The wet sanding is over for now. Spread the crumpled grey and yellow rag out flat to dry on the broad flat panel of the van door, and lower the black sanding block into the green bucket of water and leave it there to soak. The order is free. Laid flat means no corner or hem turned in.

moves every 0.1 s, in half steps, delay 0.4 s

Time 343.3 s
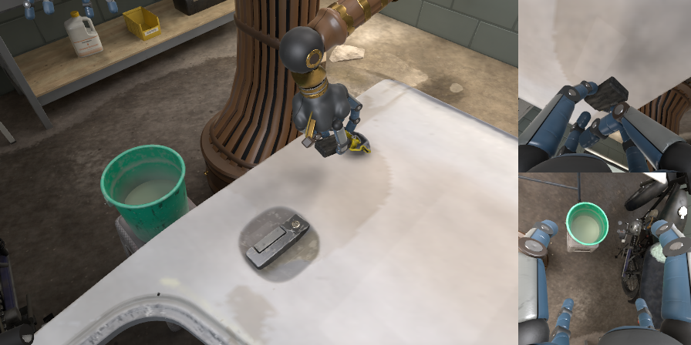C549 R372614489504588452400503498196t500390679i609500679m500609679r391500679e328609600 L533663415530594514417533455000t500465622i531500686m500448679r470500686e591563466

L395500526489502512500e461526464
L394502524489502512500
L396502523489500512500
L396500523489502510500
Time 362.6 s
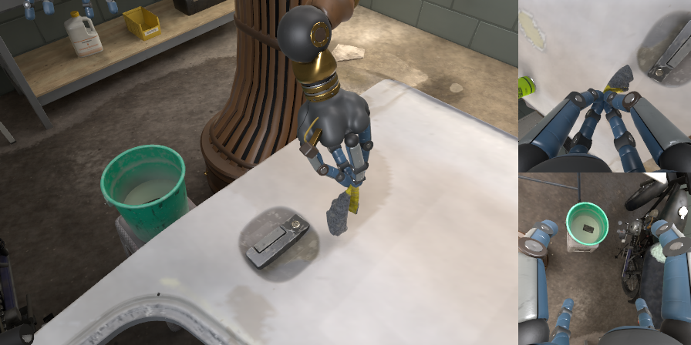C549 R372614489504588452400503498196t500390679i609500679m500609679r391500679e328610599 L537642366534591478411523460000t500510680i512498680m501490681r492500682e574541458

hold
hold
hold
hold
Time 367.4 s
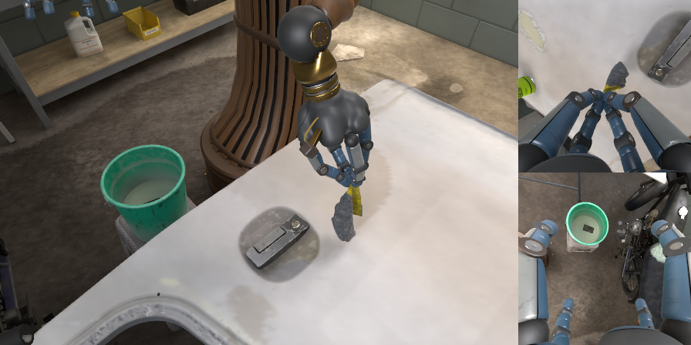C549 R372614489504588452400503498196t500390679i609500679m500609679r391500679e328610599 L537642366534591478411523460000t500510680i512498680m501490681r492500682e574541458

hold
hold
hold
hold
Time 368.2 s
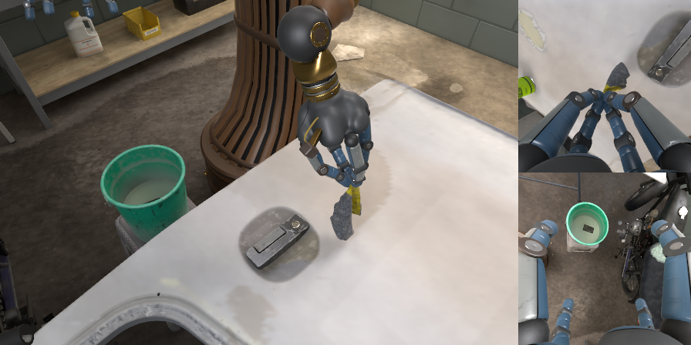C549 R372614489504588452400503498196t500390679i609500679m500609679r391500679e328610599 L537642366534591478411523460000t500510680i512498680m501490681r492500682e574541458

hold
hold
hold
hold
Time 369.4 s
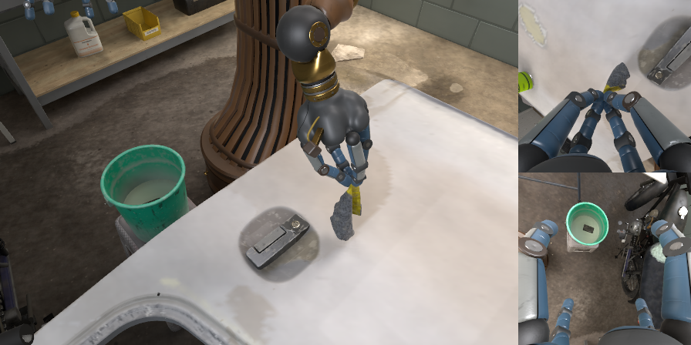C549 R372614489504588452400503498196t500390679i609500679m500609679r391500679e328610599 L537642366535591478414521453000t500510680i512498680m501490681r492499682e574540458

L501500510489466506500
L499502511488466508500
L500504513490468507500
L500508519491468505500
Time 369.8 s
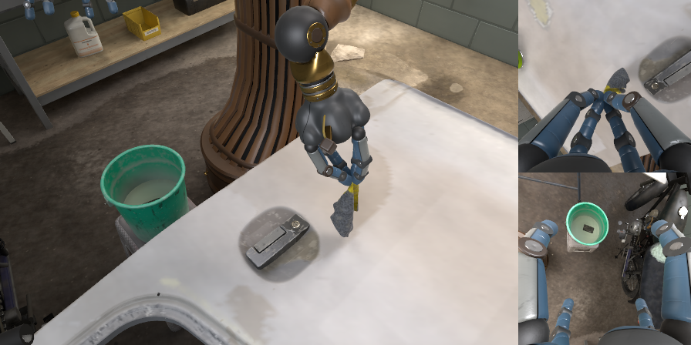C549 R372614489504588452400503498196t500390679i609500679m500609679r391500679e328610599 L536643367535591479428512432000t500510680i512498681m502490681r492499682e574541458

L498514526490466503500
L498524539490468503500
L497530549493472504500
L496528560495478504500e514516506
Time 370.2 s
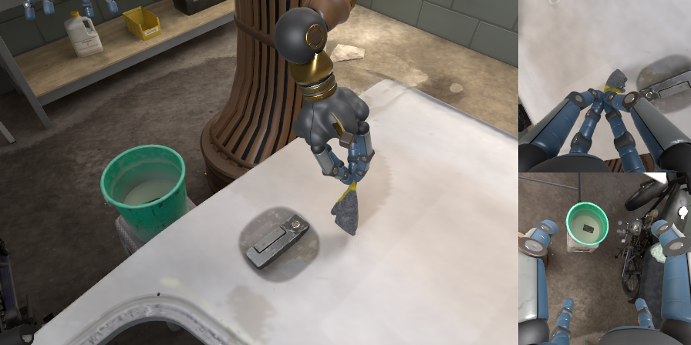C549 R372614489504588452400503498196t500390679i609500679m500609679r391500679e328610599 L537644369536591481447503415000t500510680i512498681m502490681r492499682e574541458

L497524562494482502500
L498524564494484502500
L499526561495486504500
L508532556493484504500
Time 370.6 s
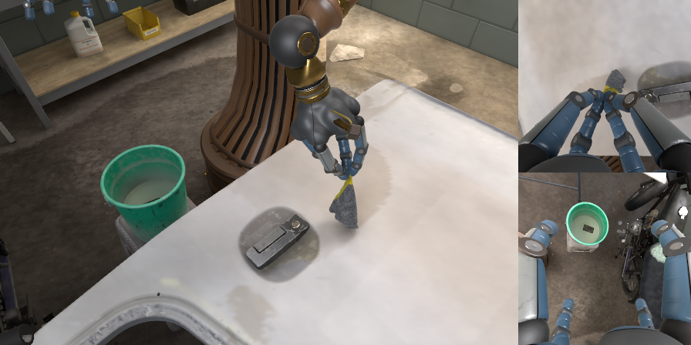C549 R372614489504588452400503498196t500390679i609500679m500609679r391500679e328610599 L536650378538591483467496406000t500510680i512498681m502490681r492499682e576543459

L518538549493480504500
L529542539493480504500
L537542530493480504500
L546540525492480502500
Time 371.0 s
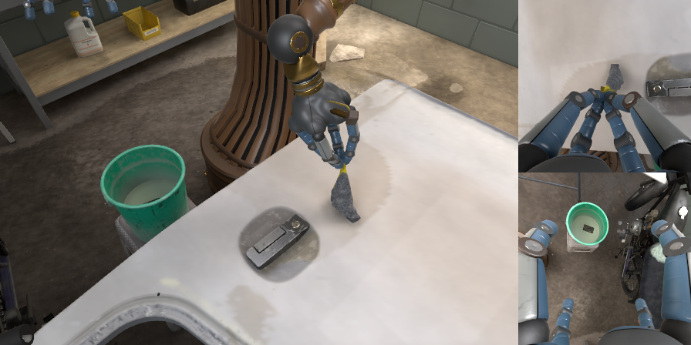C549 R372614489504588452400503498196t500390679i609500679m500609679r391500679e328610599 L535656391538591483479491403000t500510680i512498681m502490681r492499682e580544462

L549538522492482502500
L552534517493482504500
L556530511493482504500
L559526508494484502500
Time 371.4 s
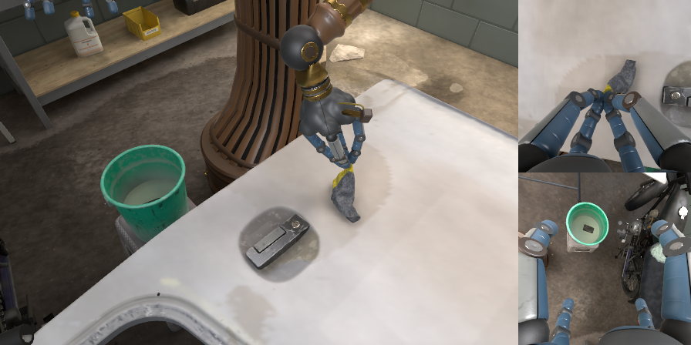C549 R372614489504588452400503498196t500390679i609500679m500609679r391500679e328610599 L542665398538591484494485401000t500510680i512498681m502490681r492499682e586548466

L559526506494488502500
L561522501494490502500
L561520495496494501500
L561518489
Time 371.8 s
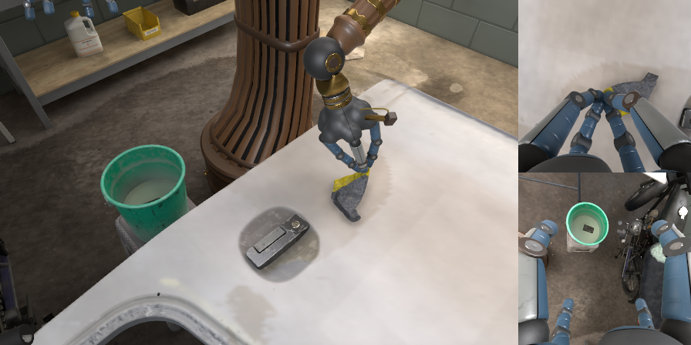C549 R372614489504588452400503498196t500390679i609500679m500609679r391500679e328610599 L554673401538591484508480402000t500510680i512498681m502490681r492499682e593553471

L559516487
L551512488e504498505
L541508489e497494497
L523502495e496498495
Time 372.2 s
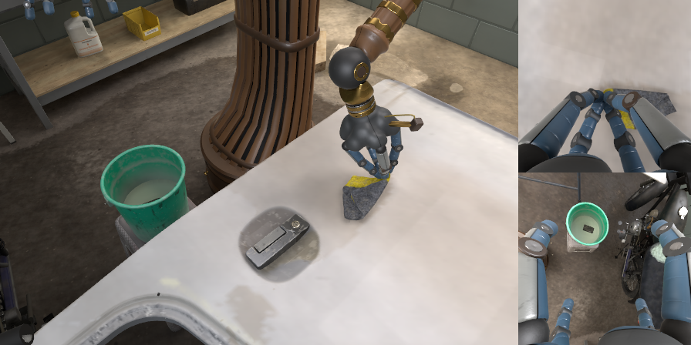C549 R372614489504588452400503498196t500390679i609500679m500609679r391500679e328610599 L567679400538591484514478404000t500510680i512498681m502490681r492499682e598557477

hold
hold
hold
hold
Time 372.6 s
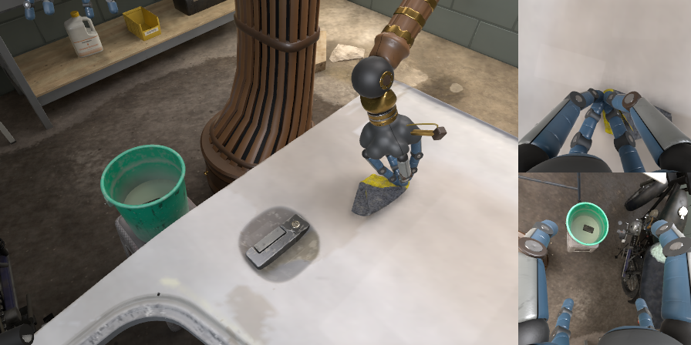C549 R372614489504588452400503498196t500390679i609500679m500609679r391500679e328610599 L578682397538591484514478404000t500510680i512498681m502490681r492499682e600557479

L510494493498498501500
L521488481
L530486469
L533490464
L534498462
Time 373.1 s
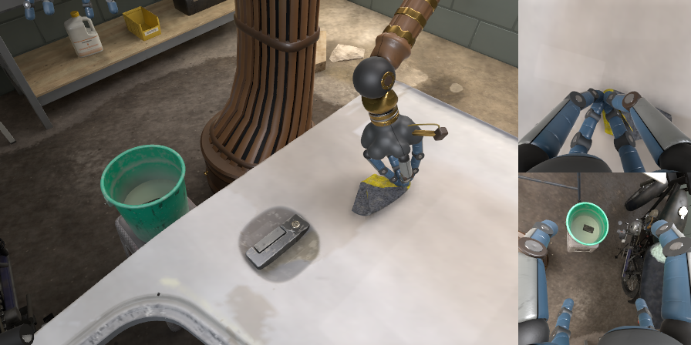C549 R372614489504588452400503498196t500390679i609500679m500609679r391500679e328610599 L578682397538591484514477404000t500510680i512498681m502490681r492499682e600557479

L531504460
L527506466
L523506474
L512502486
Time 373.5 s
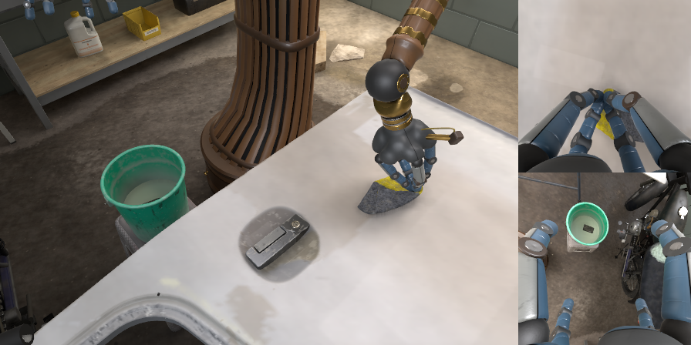C549 R372614489504588452400503498196t500390679i609500679m500609679r391500679e328610599 L584680391537591484515477404000t500510680i512498681m502490681r492499682e600557478

L503498497
hold
hold
L501498502499500498500
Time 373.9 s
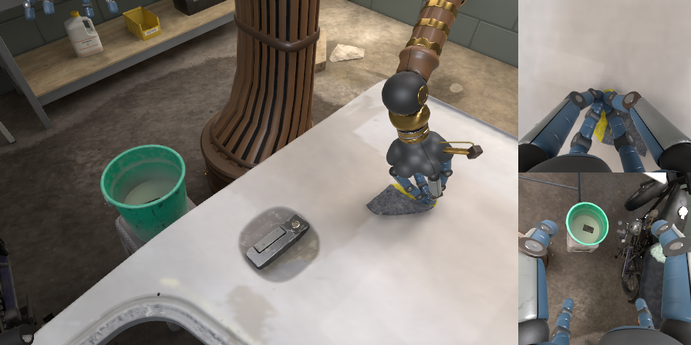C549 R372614489504588452400503498196t500390679i609500679m500609679r391500679e328610599 L590682383537591484515477404000t500510680i512498681m502490681r492499682e598561476

L501498502
L499498503500500500500t500475483i463502472m498537471r538501471
Lt500493493i482502486m498517485r517501485
Lt500510499i508502498m498489499r489501498
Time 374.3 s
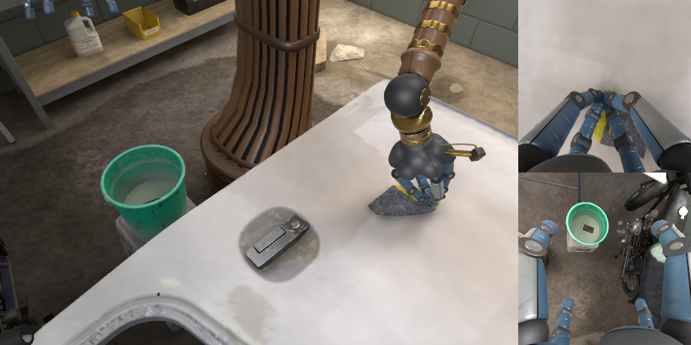C549 R372614489504588452400503498196t500390679i609500679m500609679r391500679e328610600 L590682382537591484515477404000t500510680i512498681m502490681r492499682e598561475

Lt500516500i516502500m498484498r483501499
Lt500515500i515502500m498481500r474501502
Lt500513500i511501500m499487500r486500499
Lt500504500i504500500m500495501r494500499
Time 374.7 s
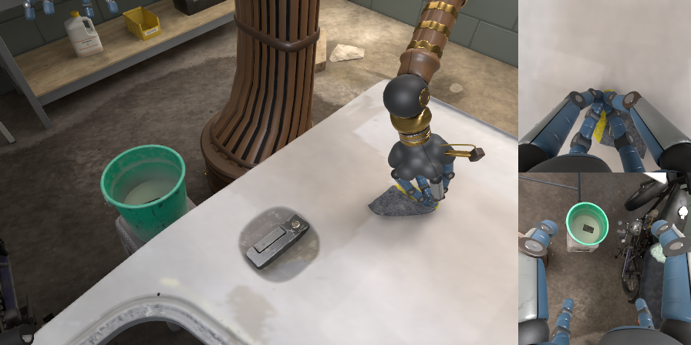C549 R372614489504588452400503498196t500390679i609500679m500609679r391500679e328610599 L590682382538591484515477404001t500510679i512498680m502489681r492499682e598561475

Li500499500
Li499500500r501500500
Lt500499500i499500500m500501500
L505494503
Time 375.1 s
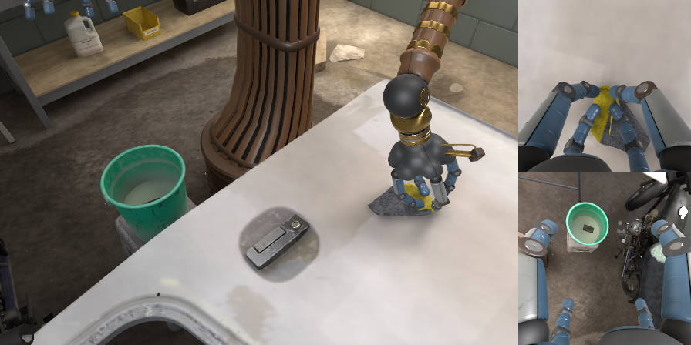C549 R372614489504588452400503498196t500390679i609500679m500609679r391500679e328610600 L590682382538591484515477404033t500526678i527500679m500473678r472500680e598561475

L515486501
L523476501
L525468500
L521452501
L515434501
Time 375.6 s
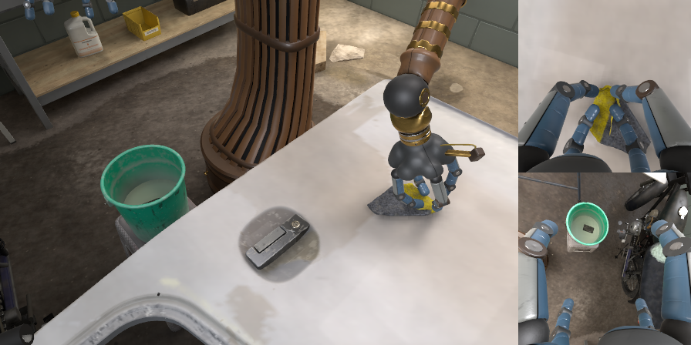C549 R372614489504588452400503498196t500390679i609500679m500609679r391500679e328610600 L590682382538591484515477404035t500527679i527500679m500473679r474500679e598561475

L490430501499496503500e490452503
L453438505498492507500
L426452505497488509500
L414468507497486509500
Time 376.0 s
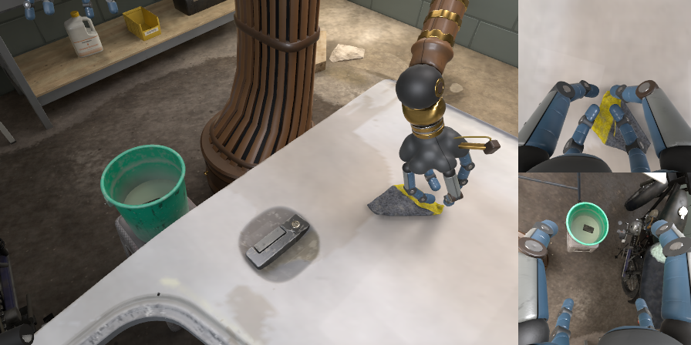C549 R372614489504588452400503498196t500390679i609500679m500609679r391500679e328610600 L595675382538591484515477404035t500527679i527500679m500473679r473500679e599557478

L420480505497486509500
L441486505498490507500
L466490505499494504500
L487494504
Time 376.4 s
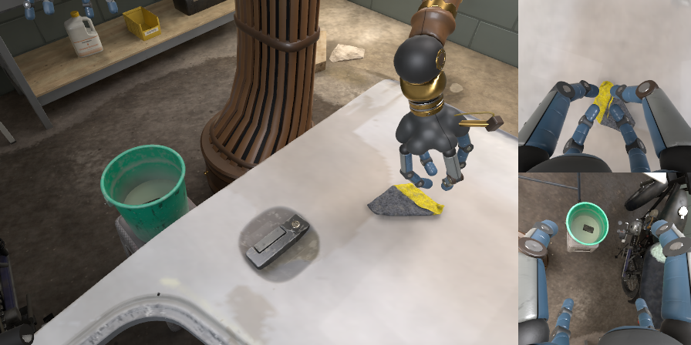C549 R372614489504588452400503498196t500390679i609500679m500609679r391500679e328610600 L587662382535592484521476405035t500527679i527500679m500473679r474500679e598547479

hold
hold
hold
L506504506501508502500t500495500i494500500m500506500r505500500
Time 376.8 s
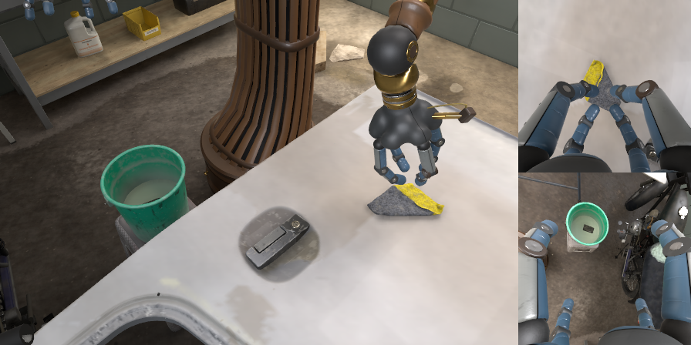C549 R372614489504588452400503498196t500390679i609500679m500609679r391500679e328610599 L573659382532594485529475408035t500527679i527500679m500473679r474500679e595545476

L511512509503518503500t500490500i490500500r510500500
L519518513503526503500t500495500i494500500m500506500r505500500e513506515
L524522515504532505500t500495500i494500500m500506500r505500500e504486513
L526524517504534505500t500498499i495500498m500506498r504500498e497472509
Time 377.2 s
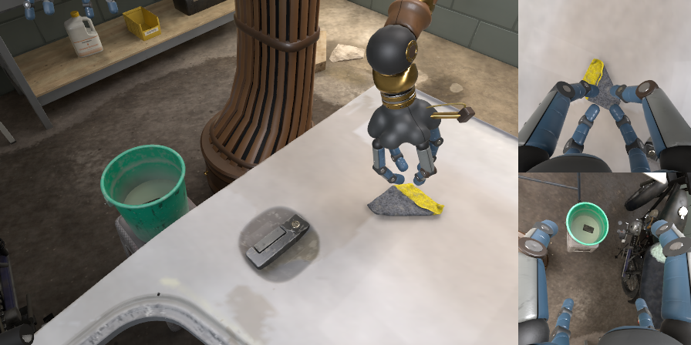C549 R372614489504588452400503498196t500390679i609500679m500609679r391500679e328610599 L573659382531594485529476407035t500527679i527500679m500473679r474500679e595546476

L524524515504534505500t500492496i488500493m500512493r512500494e493472504
L524522515504534505500t500499499i497500498m500504498r503500498e493476504
L526522515504536505500t500495497i492500496m500508496r507500496e495482504
L528524514504536505500t500492496i488500494m500512494r511500494e499492503
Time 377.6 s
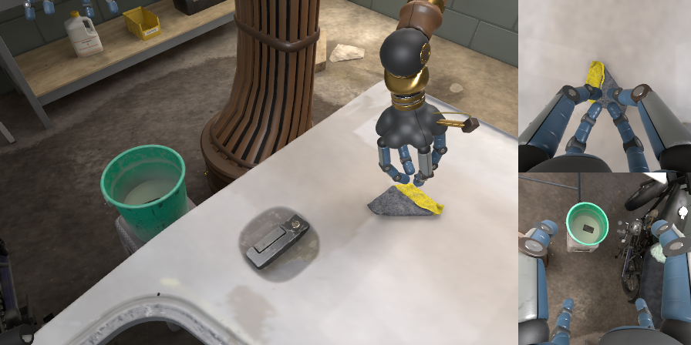C549 R372614489504588452400503498196t500390679i609500679m500609679r391500679e328610599 L577664385525595482510479403020t500519679i519500679m500480680r481500679e597545480

L528524514504534507500t500489494i484500491m500516491r515500491e501498502
L525526513504534507500i487500492e502506499
L522530510504532505500t500504503i505500503m500496503r495499504e503514497
L513536506503524503500t500500501i498499499m500502499r501499500e506528492
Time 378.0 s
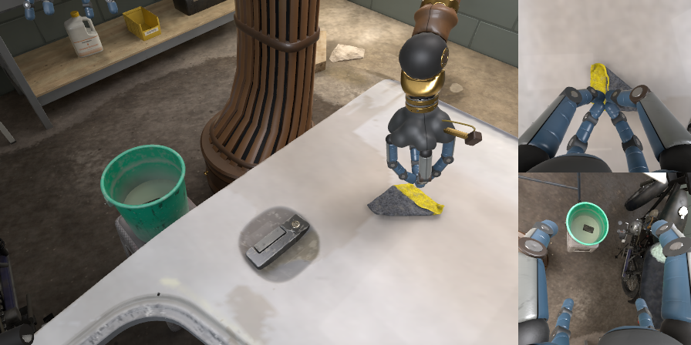C549 R372614489504588452400503498196t500390679i609500679m500609679r391500679e328610599 L582670387517597480484482403007t500514676i511500675m500488676r488500675e596539481

L506538498503516501500t500504503i507499504m500494503r494499504
L499534496
L496526495
L496512499498500501500i502500501
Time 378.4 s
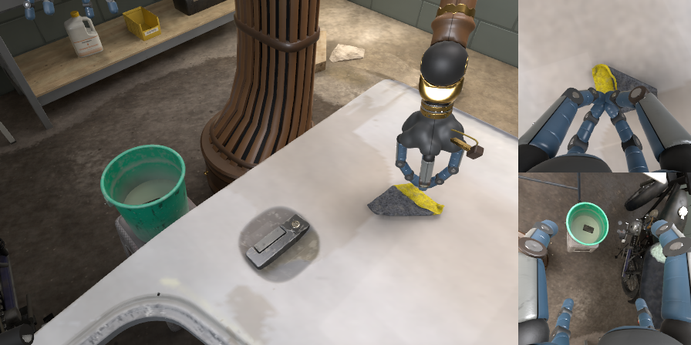C549 R372614489504588452400503498196t500390679i609500679m500609679r391500679e328610599 L587677389508598480462485409007t500514677i511501676m500488676r488501676e597539482

L499502503
hold
hold
L501500502
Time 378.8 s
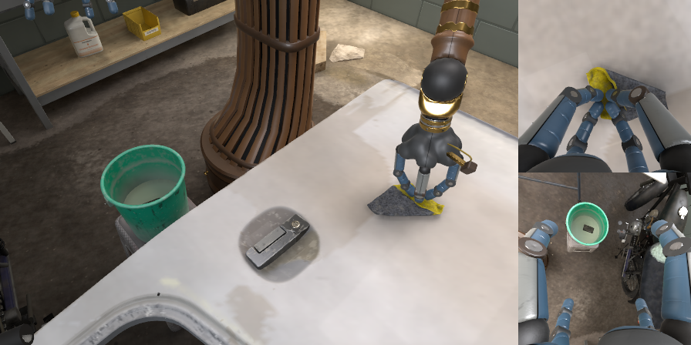C549 R372614489504588452400503498196t500390679i609500679m500609679r391500679e328610599 L587684388506598481457485411014t500517679i516500679m500484678r484500679e597546479

hold
L501500502
hold
hold
Lt500509499
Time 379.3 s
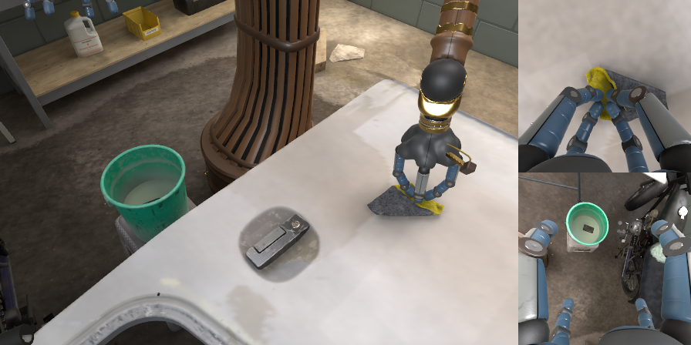C549 R372614489504588452400503498196t500390679i609500679m500609679r391500679e328610599 L587684388506598480457485411014t500517679i516500679m500484678r484500679e598546479

hold
Lt500524507
Lt500523507
Lt500524506
Lt500525503
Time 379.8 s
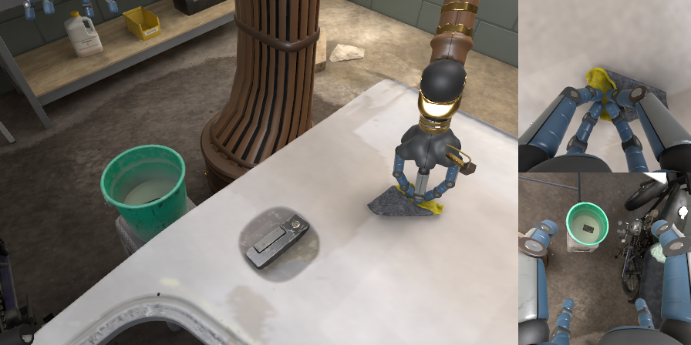C549 R372614489504588452400503498196t500390679i609500679m500609679r391500679e328610599 L587685388506598480457485411015t500518679i516500679m500484678r484500679e598547479

Lt500525502
Lt500525501
Lt500525499
Lt500525497
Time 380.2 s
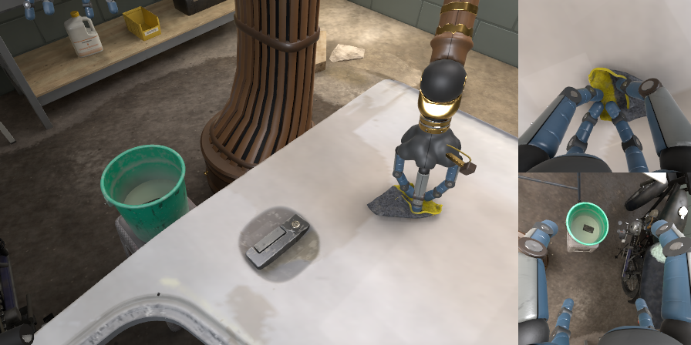C549 R372614489504588452400503498196t500390679i609500679m500609679r391500679e328610599 L587685388506598480457485411041t500544685i516500679m500484678r484500679e598547479

Lt500525495
Lt500525494
Lt500524492
Lt500523491
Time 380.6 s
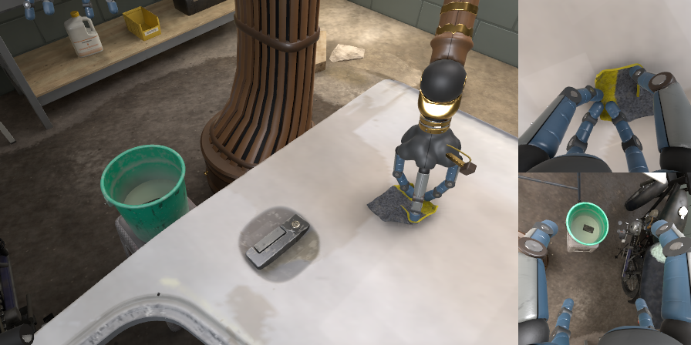C549 R372614489504588452400503498196t500390679i609500679m500609679r391500679e328610599 L587685388506598480457485411072t500575687i516500679m500484678r484500679e598547479

Lt500519492
Lt500513494
L500494500t500509495
L497480497
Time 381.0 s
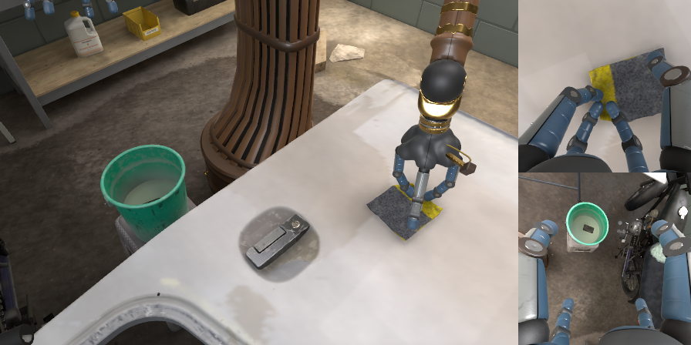C549 R372614489504588452400503498196t500390679i609500679m500609679r391500679e328610599 L587685388506598480457485411104t500607680i516500679m500484678r484500679e598547479

L494466487497502499500
L483462468492508496500t500501500
L472470446488512495500
L467484431484516495500
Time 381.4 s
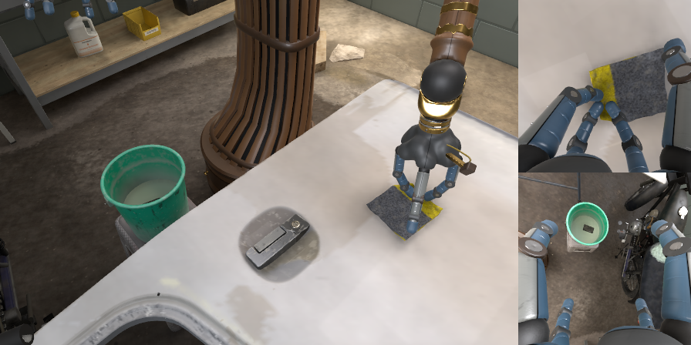C549 R372614489504588452400503498196t500390679i609500679m500609679r391500679e328610599 L587684388506598480457485411124t500627671i516500679m500484678r484500679e597547479

L468502433481516494500
L476518451486512494500
L484528471491506497500
L493528485
